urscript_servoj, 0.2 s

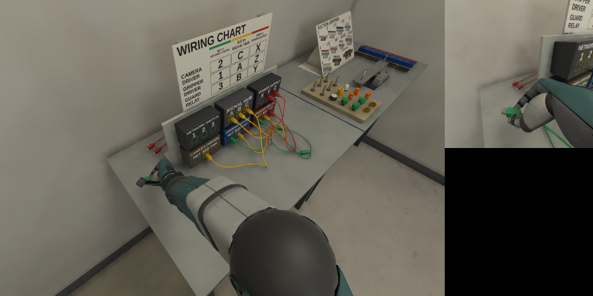R joints -89 39 99 -12 58, 32 694 94, -50 47 -73, 68 73 0, 3, tips 15 34 124, 16 59 125, 7 44 63. Torso joints 598. Base. Head 53 49. Camera -12 235 698, 40 52 -75, 79 -61 0
servoj([-1.5592, 0.6741, 1.7314, -0.2140, 1.0051])
rq_move(247)
set_thumb([0.015, 0.034, 0.124])
set_index([0.016, 0.059, 0.125])
set_middle([0.007, 0.044, 0.063])
set_torso([0.598])
set_base([0.000, 0.000, 0.0000])
set_head([0.9184, 0.8491])

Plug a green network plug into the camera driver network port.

servoj([-1.5605, 0.6740, 1.7318, -0.2143, 1.0048])
rq_move(255)
set_thumb([0.017, 0.050, 0.118])
set_index([0.019, 0.042, 0.118])
set_base([-0.011, 0.000, -0.0205])
